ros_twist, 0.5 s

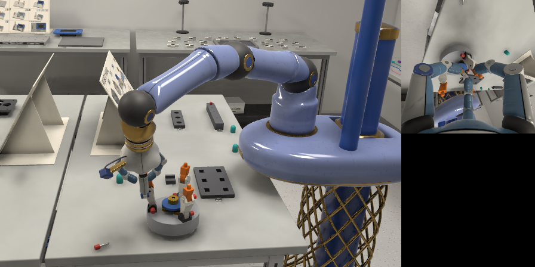R 530 327 976, -5 -41 -91, 9 -91 41, 26, tips 0 -21 133, 18 11 133, -18 11 133. Base. Camera 553 1311 1526, -14 -91 -39, -99 14 4

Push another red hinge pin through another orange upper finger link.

twist: {linear: {x: 0.000, y: 0.000, z: 0.000}, angular: {x: 0.00, y: 0.00, z: 0.00}}
gripper: {position: 0.025}
thumb: {thumb_x: 0.000, thumb_y: 0.000, thumb_z: 0.000}
index: {index_x: 0.000, index_y: 0.000, index_z: 0.000}
middle: {middle_x: 0.000, middle_y: 0.000, middle_z: 0.000}
cmd_vel: {linear: {x: 0.128, y: -0.013}, angular: {z: 0.003}}
